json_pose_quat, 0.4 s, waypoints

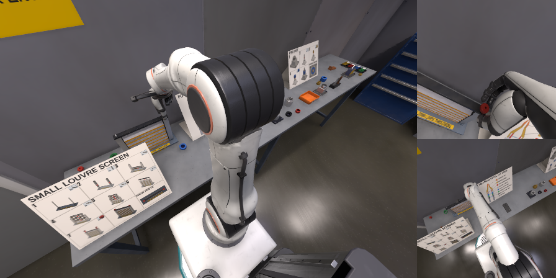R 635 -20 234, 0 -1 -100, 99 -12 0, 34, tips 21 39 176, 34 94 178, 9 94 178, -14 57 93, -30 55 85. Base. Head -34 52. Camera 4 114 778, 51 -34 -79, -56 -83 0
{"arm": {"position": [0.635, -0.020, 0.234], "rotation": [0.001, 0.749, 0.663, -0.003], "gripper": 0.034, "thumb": [0.021, 0.039, 0.176], "index": [0.034, 0.094, 0.178], "middle": [0.009, 0.094, 0.178], "ring": [-0.014, 0.057, 0.093], "little": [-0.030, 0.055, 0.085]}, "base": [0.000, 0.000, 0.000], "head": [-0.592, 0.907]}

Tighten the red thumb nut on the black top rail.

{"arm": {"position": [0.634, -0.021, 0.234], "rotation": [-0.002, 0.580, 0.815, -0.001], "gripper": 0.035, "index": [0.034, 0.095, 0.177], "middle": [0.009, 0.094, 0.177], "little": [-0.030, 0.056, 0.085]}}
